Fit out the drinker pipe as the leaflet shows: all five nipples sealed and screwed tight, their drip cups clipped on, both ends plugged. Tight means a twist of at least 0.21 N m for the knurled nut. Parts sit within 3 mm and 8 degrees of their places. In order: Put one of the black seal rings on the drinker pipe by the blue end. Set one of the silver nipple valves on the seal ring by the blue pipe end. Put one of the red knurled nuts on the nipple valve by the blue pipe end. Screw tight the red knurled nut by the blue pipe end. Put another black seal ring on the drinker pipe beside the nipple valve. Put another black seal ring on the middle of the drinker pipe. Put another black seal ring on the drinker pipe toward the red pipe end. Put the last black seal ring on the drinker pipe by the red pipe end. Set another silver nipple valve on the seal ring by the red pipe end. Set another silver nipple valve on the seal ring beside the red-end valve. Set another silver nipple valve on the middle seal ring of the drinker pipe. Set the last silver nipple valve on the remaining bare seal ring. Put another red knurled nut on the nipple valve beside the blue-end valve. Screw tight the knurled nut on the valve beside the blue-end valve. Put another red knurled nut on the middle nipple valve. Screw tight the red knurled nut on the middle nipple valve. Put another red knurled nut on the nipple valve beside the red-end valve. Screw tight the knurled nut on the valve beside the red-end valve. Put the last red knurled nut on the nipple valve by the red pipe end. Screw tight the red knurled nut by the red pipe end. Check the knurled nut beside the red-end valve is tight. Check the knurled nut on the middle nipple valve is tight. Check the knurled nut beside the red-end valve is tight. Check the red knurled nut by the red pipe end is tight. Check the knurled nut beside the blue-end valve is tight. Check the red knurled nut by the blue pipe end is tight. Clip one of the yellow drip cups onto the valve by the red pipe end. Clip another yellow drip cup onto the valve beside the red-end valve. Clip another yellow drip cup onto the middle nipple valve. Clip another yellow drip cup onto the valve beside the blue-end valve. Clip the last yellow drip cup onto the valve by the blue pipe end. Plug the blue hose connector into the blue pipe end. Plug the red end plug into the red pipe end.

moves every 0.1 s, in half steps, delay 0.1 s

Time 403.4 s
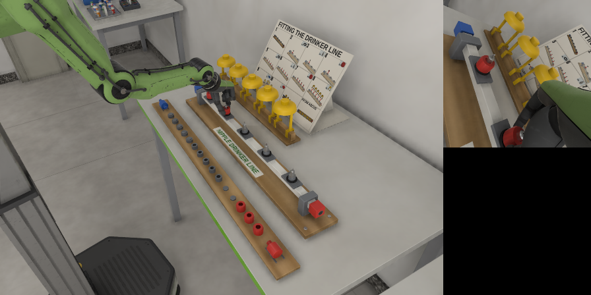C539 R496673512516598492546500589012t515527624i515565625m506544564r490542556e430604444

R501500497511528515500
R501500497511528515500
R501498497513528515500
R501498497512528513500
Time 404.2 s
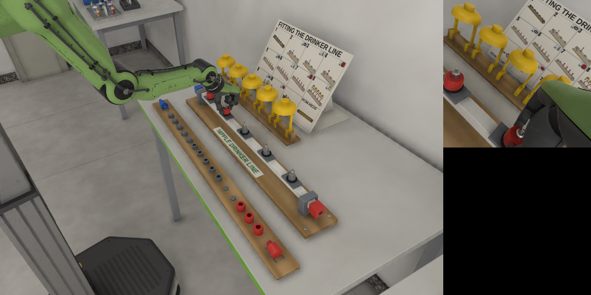C539 R497673511494600506576501565012t514528624i515565625m506545563r490543556e432604443

R501498497516526510500
R501498497516526510500
R501500496518526509500
R501500496518526509500
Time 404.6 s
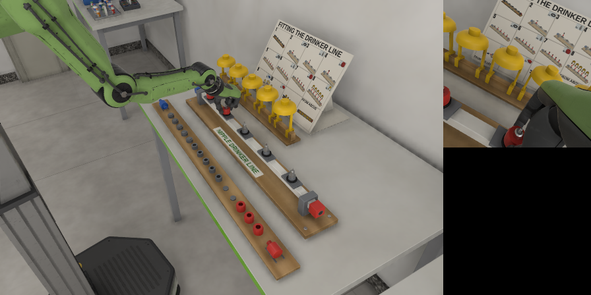C539 R497673511489598519587500550012t514528624i515565625m506545563r490543556e431605441

R501500496519526509500
R501500496521526508500
R499500496521524506500
R499500496518522505500
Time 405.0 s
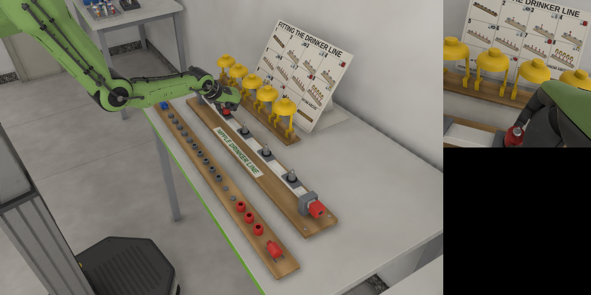C539 R497673511488593534595500532012t514528624i515564625m506545563r490543556e428607438

R499500496518518505500
R499500498513514502500
hold
hold
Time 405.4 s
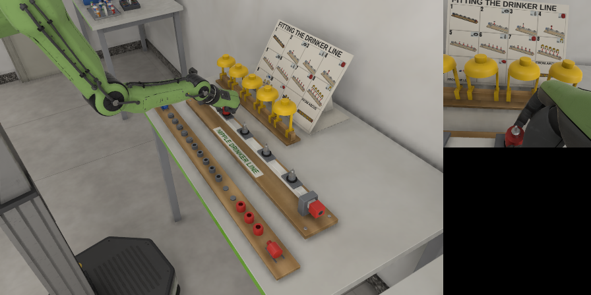C539 R497673511490588547598500520012t514528624i515564625m506545563r490543556e426608436

Rt503511497i502489497
Rt501504499i501496499
Rt500499500i500501500
Rt500498500i500502500
Rt500497500i500503500
Rt500497500i500503500
hold
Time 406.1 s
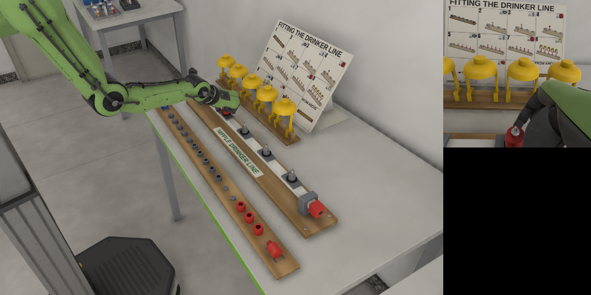C539 R497673511491587548598500519017t514524624i515567625m506545563r490543556e426608436

Rt501499500i500502500m500499505r500498504
R500500500498498501500i500502500m500500506r500497506
R500500500491492499500m500500506r500497507
R499498503484484496500m500500503r500500506
